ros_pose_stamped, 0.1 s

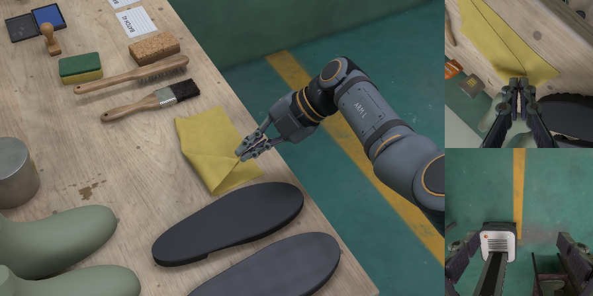R 641 -216 1015, 0 0 -100, 0 -100 0, 106. L 426 571 953, 30 65 -70, -73 -32 -61, 2. Camera -185 854 1694, 63 -24 -74, -41 -91 -6
right_pose: {position: {x: 0.6408, y: -0.2156, z: 1.0150}, orientation: {x: 1.000, y: 0.000, z: -0.001, w: 0.001}}
right_gripper: {position: 0.1059}
left_pose: {position: {x: 0.4262, y: 0.5714, z: 0.9530}, orientation: {x: -0.811, y: 0.437, z: 0.023, w: 0.388}}
left_gripper: {position: 0.0018}

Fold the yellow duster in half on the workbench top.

right_pose: {position: {x: 0.6407, y: -0.2155, z: 1.0151}, orientation: {x: 1.000, y: 0.000, z: -0.001, w: 0.000}}
left_pose: {position: {x: 0.4249, y: 0.5703, z: 0.9502}, orientation: {x: -0.811, y: 0.438, z: 0.019, w: 0.388}}
left_gripper: {position: 0.0000}
